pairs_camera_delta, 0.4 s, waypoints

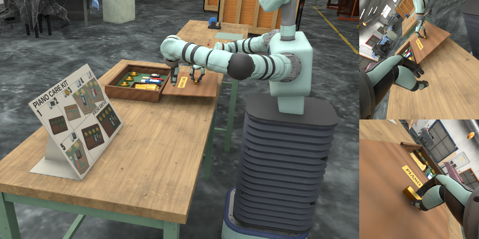R 88 -211 1869, -15 87 47, -99 -16 0, 10, tips 11 27 104, 14 50 105, 4 50 105. L -23 -158 1477, -4 89 45, 1 46 -89, 19, tips 13 -24 105, 18 -55 106, 4 -55 106. Base. Camera 725, 4 -89 -45

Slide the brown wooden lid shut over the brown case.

R: position x=+0 y=-1 z=-1 rotation rx=+0.0 ry=-0.1 rz=+0.1 grip=-10 thumb thumb_x=+2 thumb_y=+24 thumb_z=-10 index index_x=+3 index_y=-19 index_z=-9 middle middle_x=+0 middle_y=-8 middle_z=-4 | L: position x=+0 y=+0 z=+0 rotation rx=+0.1 ry=+0.0 rz=+0.1 grip=-1 thumb thumb_x=+0 thumb_y=+0 thumb_z=+0 index index_x=+0 index_y=+0 index_z=+0 middle middle_x=+0 middle_y=-1 middle_z=+0 | base forward=+0 left=+0 turn_left=+0.0
